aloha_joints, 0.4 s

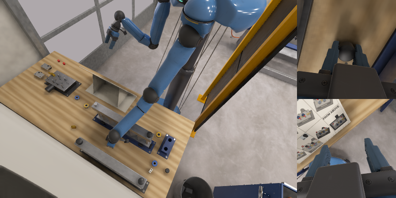R joints 15 -1 134 17 -107 -26, 462 -254 1132, 47 17 -87, 33 -94 0, 70. L joints 29 30 36 12 -60 -64, 545 429 820, 19 -11 -98, -49 -87 0, 31. Torso joints 836. Base. Camera 447 753 1884, -20 -51 -84, -97 23 9
[0.512, 0.516, 0.628, 0.218, -1.044, -1.125, 0.33, 0.269, -0.024, 2.343, 0.304, -1.861, -0.452, 0.75, 0.836, 0.000, 0.000, 0.000]

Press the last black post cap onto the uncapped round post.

[0.510, 0.460, 0.803, 0.205, -1.159, -1.096, 0.16, 0.269, -0.024, 2.342, 0.304, -1.862, -0.452, 0.75, 0.836, 0.000, 0.000, 0.000]
